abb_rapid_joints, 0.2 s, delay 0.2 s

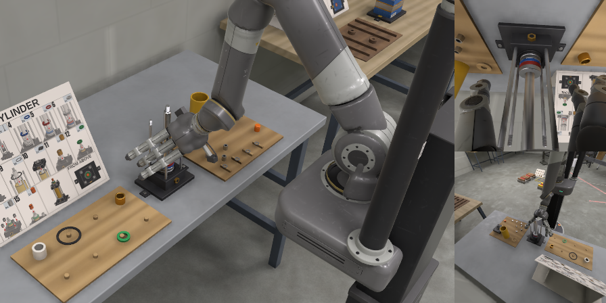R joints -14 33 -9 137 8 -34 -72, 586 33 119, 64 1 -77, 0 100 1, 152, tips 0 -93 176, 30 123 158, 0 90 178, -30 124 157. Torso joints 830. Base. Camera -253 967 1101, 44 -65 -62, -78 -62 10
MoveAbsJ [-14.0,33.2,-9.4,137.1,7.8,-34.2,-72.3], vmax, fine, tool0;
g_MoveTo 152.3;
Set_thumb [0.0,-92.7,176.0];
Set_index [30.3,123.2,158.4];
Set_middle [0.0,90.4,177.8];
Set_ring [-30.3,124.1,157.5];
Set_torso [830.0];
Set_base [0.0,0.0,0.0];

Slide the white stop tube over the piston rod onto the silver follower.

MoveAbsJ [-10.4,19.3,-6.2,130.3,-6.0,3.0,-80.3], vmax, fine, tool0;
Set_thumb [0.0,-89.9,176.5];
Set_index [30.3,124.2,156.8];
Set_middle [0.0,85.9,178.8];
Set_ring [-30.3,123.8,157.7];
